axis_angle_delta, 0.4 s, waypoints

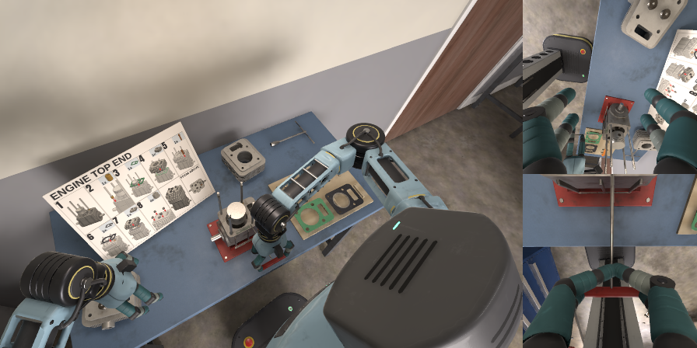R 277 -28 150, -15 2 -99, -10 -99 -1, 0, tips 19 1 125, 19 9 128, -19 44 131, -19 -40 131. L 362 274 282, 3 -20 -98, 99 14 0, 82, tips 19 49 131, 19 -49 131, -19 -49 131, -19 49 131. Base. Camera 135 154 923, 41 -35 -84, -58 -81 6

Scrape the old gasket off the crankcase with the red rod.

right position: 0.4 2.8 -0.3; rotation: -0.02 0.96 -0.27 1.2; thumb: 0.0 2.7 -2.2; index: 0.0 -4.3 -4.4; middle: 0.0 -6.8 -3.7; ring: 0.0 6.4 -3.8
left position: 0.1 0.0 0.0; rotation: 0.83 0.53 -0.16 0.1; gripper: 8.3; thumb: 0.0 0.0 0.0; index: 0.0 0.0 0.0; middle: 0.0 0.0 0.0; ring: 0.0 0.0 0.0
base: 0.0 0.0 0.0
